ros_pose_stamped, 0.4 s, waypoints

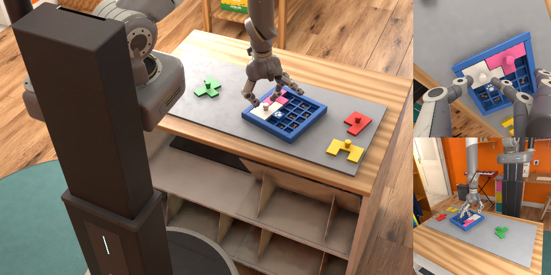R 537 -177 85, 5 -4 -100, 73 -68 6, 37, tips 0 -31 176, 30 112 167, 0 29 178, -30 116 164. Camera -698 -673 1170, 63 37 -69, 46 -89 -6
pose: {position: {x: 0.5365, y: -0.1771, z: 0.0851}, orientation: {x: 0.917, y: 0.398, z: 0.014, w: 0.027}}
gripper: {position: 0.0370}
thumb: {thumb_x: 0.0000, thumb_y: -0.0313, thumb_z: 0.1757}
index: {index_x: 0.0303, index_y: 0.1121, index_z: 0.1665}
middle: {middle_x: 0.0000, middle_y: 0.0290, middle_z: 0.1778}
ring: {ring_x: -0.0303, ring_y: 0.1164, ring_z: 0.1639}

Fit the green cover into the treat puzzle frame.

pose: {position: {x: 0.5646, y: -0.0328, z: 0.1069}, orientation: {x: 0.888, y: 0.458, z: 0.013, w: 0.030}}
gripper: {position: 0.0384}
thumb: {thumb_x: 0.0000, thumb_y: -0.0326, thumb_z: 0.1756}
index: {index_x: 0.0303, index_y: 0.1244, index_z: 0.1570}
middle: {middle_x: 0.0000, middle_y: 0.0296, middle_z: 0.1778}
ring: {ring_x: -0.0303, ring_y: 0.1238, ring_z: 0.1577}
